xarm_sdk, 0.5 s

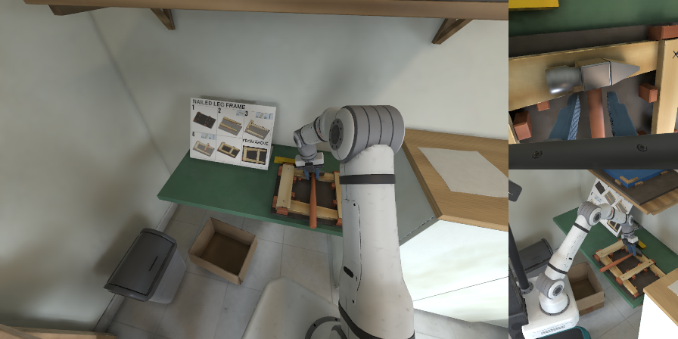R 603 225 870, 9 -33 -94, 27 -90 34, 31. Base. Head 29 47. Camera -7 189 1508, 60 33 -73, 49 -87 0
arm.set_servo_cartesian([603.1, 224.5, 869.6, 160.1, 0.2, 16.6])
arm.set_gripper_position(243)
base.move(0.0, 0.0, 0.0)
head.move(29.0, 47.0)

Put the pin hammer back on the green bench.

arm.set_servo_cartesian([603.0, 224.3, 869.4, 160.1, 0.3, 16.7])
arm.set_gripper_position(3)
head.move(29.2, 47.0)
